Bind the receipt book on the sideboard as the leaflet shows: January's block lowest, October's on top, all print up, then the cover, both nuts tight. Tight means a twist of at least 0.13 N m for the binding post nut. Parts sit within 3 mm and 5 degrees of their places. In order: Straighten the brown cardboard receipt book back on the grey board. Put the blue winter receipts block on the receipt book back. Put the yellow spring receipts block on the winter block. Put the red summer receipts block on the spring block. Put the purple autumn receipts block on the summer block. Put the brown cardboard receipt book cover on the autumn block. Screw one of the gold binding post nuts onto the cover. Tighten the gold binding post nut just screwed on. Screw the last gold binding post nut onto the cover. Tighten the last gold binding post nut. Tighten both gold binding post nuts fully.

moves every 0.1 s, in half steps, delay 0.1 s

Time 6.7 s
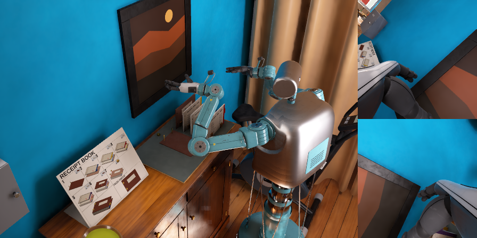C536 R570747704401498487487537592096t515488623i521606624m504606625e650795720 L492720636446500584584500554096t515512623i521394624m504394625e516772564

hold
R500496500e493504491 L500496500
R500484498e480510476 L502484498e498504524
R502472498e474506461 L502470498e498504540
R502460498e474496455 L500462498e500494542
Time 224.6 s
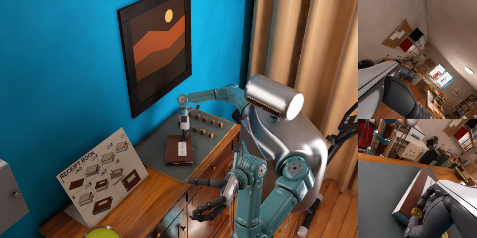C536 R502825648500600500510500401014t518526606i518567608m507543574e562758660 L505683409401500490490500599096t515512623i521394624m504394625e552754421

R500498500500446500500
hold
hold
hold
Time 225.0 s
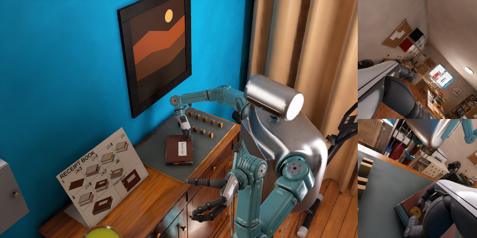C536 R502825648500600499533499406014t518526606i518567608m507543574e556759659 L505683409401500490490500599096t515512623i521394624m504394625e552754421

Rt500503500i500497500
R500502500t500505500i500495500
Ri500495500
R500502500500502500500t500500499i500499499
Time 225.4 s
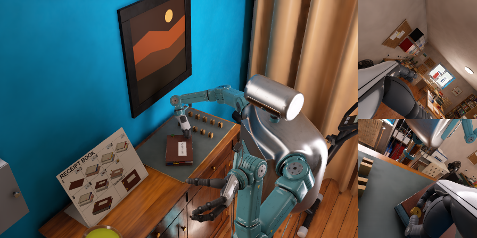C536 R502825649500600500533500406009t517529606i518563608m507543574e556759659 L505683409401500490490500599096t515512623i521394624m504394625e552754421

R500500498500504500500t500504498i501496497m500500498
R500500498502506500500t501509496i502492495m500500497
R500500498502514500500t501514495i502488494m500500497
R500500498500526500500i502490495m500500497
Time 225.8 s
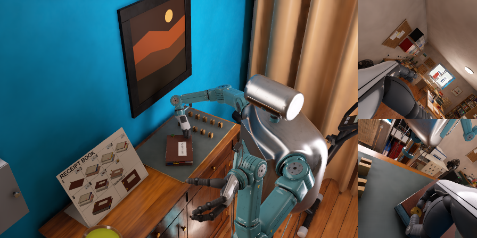C536 R502825649500600501528500404007t517530606i518561606m507543572e557758659 L505683409401500490490500599096t515512623i521394624m504394625e552754421

R500502500500550500500t502514494i502489495m500500497
R500502498500572500500t502513494m500500497
R502504498500588500500t501511495i501490496m500500497
R502504498498598500500i501491496m500500497
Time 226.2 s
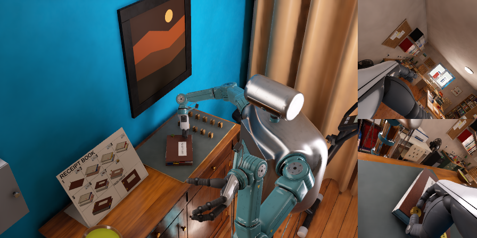C536 R502825649500600501481501402007t518530606i518561607m507543568e569757662 L505683409401500490490500599096t515512623i521394624m504394625e552754421

R502502500500602500500t500510496i501492497m500500497
R502502500500604500500t501509496m500500497
R504504500500604500500t501508496i501493497m500500497e591524479
R504504498500602500500m500501498e580548462
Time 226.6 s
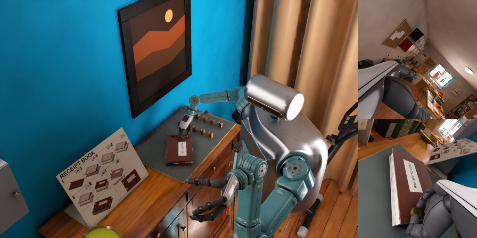C536 R502825649501600500419501441007t517531607i518562607m507543565e588762659 L505683409401500490490500599096t515512623i521394624m504394625e552754421

R504502498500602502500t501507496i501493497e566580440
R502502498500604502500t501506497i501493497m500501499e548592428
R502502498500604500500m500501499
R502502498500604500500t501505498
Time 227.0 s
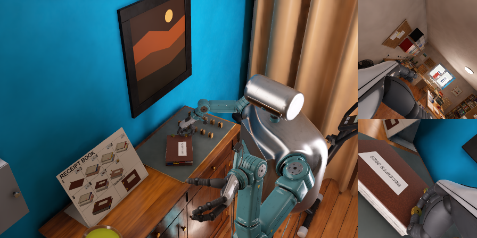C536 R502825650501600500401501511007t517532606i518563608m507545563e598779646 L505683409401500490490500599096t515512623i521394624m504394625e552754421

R502502498500604500500e478586419
R502502498500604500500
R502502496500604500500
R502502496502604500500
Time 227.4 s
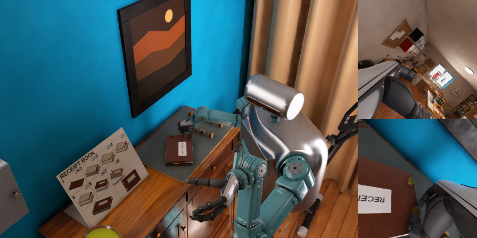C536 R503825649500600499435500576007t518532606i518562608m507545563e590795630 L505683409401500490490500599096t515512623i521394624m504394625e552754421

R502500496502578500500
R500500496500538500500
hold
hold
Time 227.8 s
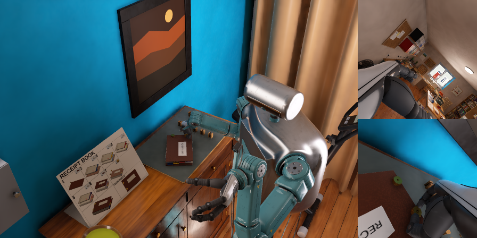C536 R503825649499600500465500594007t517532606i518563608m507545563e581800623 L505683409401500490490500599096t515512623i521394624m504394625e552754421

Ri501493497
R500502498500496498500t500502499i500497498
R500502498500490500500t500499500i500500501
R500502498500474500500i500501500e526488521
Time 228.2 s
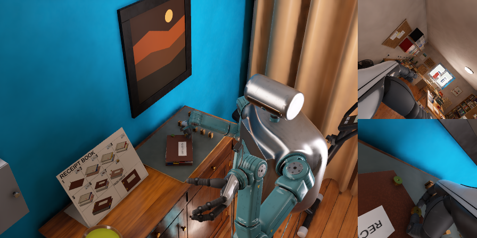C536 R503825649500600500462500593007t517532606i518563608m507545563e582800624 L505683409401500490490500599096t515512623i521394624m504394625e552754421

R500502500500454500500t500498500i500502500
R500500502500426500500t500497500i500502499
R500498502500400500500t500496502i500503500
R500498500500388500500t500497500
